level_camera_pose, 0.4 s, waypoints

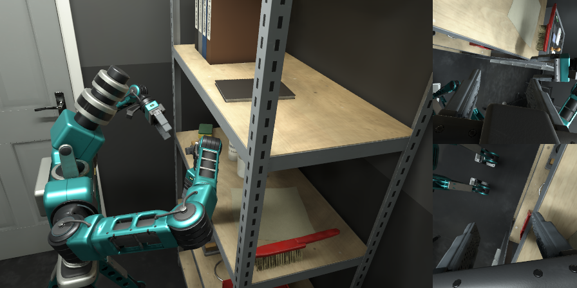R -39 723 853, -19 98 6, 69 9 72, 75. L -167 651 1154, 60 55 -58, 16 -79 -59, 68. Camera 813, 2 52 86, 100 -4 0
R490681463481598506569509572075 L458663538560555442516421441068

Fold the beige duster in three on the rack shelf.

R499686466484597517590507544067 L470660531567526431498407463059
